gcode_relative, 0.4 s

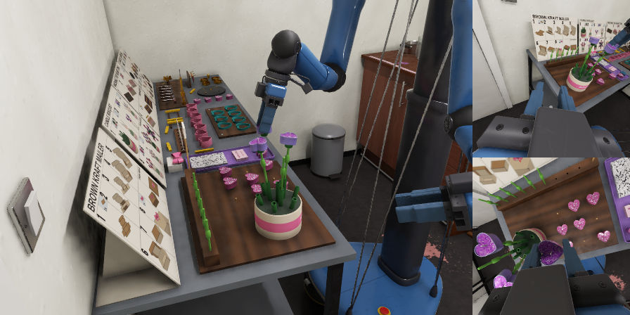R 514 -5 256, 33 2 -94, -28 -95 -12, 42. L 451 450 257, 70 -63 -34, -67 -74 0, 30. Base. Camera 899 829 660, -30 -83 -48, -93 37 -6

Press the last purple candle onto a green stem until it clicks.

T1 G91 G1 X12.2 Y23.9 Z25.1 A-2.1 B-2.4 C14.1 S31.8
